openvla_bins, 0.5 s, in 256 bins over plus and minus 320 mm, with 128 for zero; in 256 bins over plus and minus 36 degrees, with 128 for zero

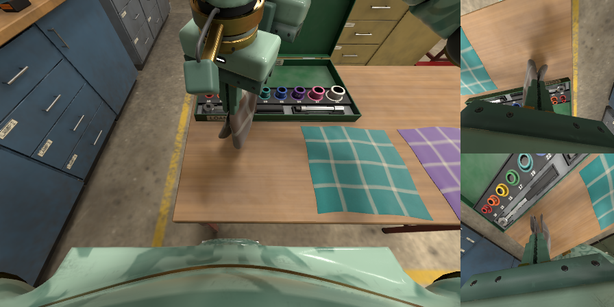R 53 -172 327, -10 58 81, 88 43 -20, 3. L 1 -88 282, 3 37 93, -88 -43 20, 4. Base. Head 0 60. Camera 383, 0 -50 -87

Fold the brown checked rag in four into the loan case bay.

130 121 129 135 153 189 0 120 114 132 134 152 187 13 128 128 128 128 128
